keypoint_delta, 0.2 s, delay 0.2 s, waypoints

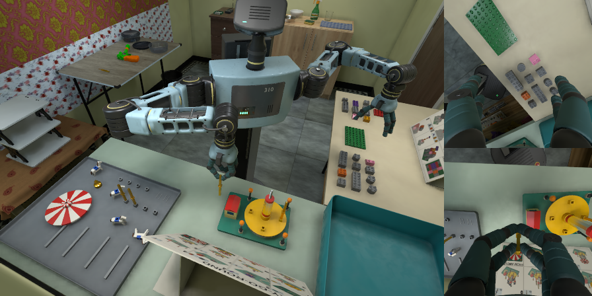R 5 592 507, -3 100 1, 94 4 -33, 0, tips 19 -6 130, 19 5 130, -19 9 130, -19 -9 131. L 640 598 784, -1 100 0, 54 0 -84, 112, tips 19 66 131, 19 -66 131, -19 -66 131, -19 66 131. Base. Camera 1575, 0 69 73, 100 -1 0

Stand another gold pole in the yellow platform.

R617503501500501501509501499t500507497i500488494m500487494r500515493 L500500500t500500500r500500500 B500500500
